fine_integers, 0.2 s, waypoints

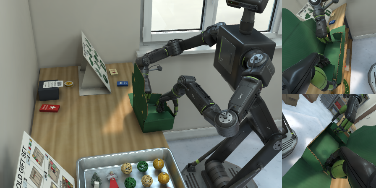R 478 -138 845, 13 0 -99, -6 100 -1, 0, tips 16 39 124, 22 51 125, 4 50 125, -12 47 120, -27 50 108. L 390 48 892, -5 6 -100, -67 74 8, 61, tips 15 -9 125, 21 -85 126, 4 -85 125, -13 -86 122, -28 -88 109. Base. Camera 806 1357 1791, -17 -85 -51, -98 19 2
47805,-13810,84497,-962,30110,-39,0,1559,3855,12366,2152,5099,12460,421,4952,12465,-1238,4746,12045,-2663,4953,10833,39034,4802,89212,11187,-29058,-1232,6073,1519,-943,12486,2105,-8484,12563,421,-8548,12521,-1268,-8576,12153,-2755,-8825,10891,0,0,0

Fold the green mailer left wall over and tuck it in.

47819,-13946,83892,-1000,30152,-111,15,1071,6790,10945,1843,2934,11271,453,4378,12173,-1156,4528,11955,-2672,4956,10833,39338,4748,89626,10554,-28755,-2892,6211,1519,-921,12486,2101,-8534,12562,420,-8559,12592,-1233,-8525,12156,-2747,-8823,10892,-7,8,-3
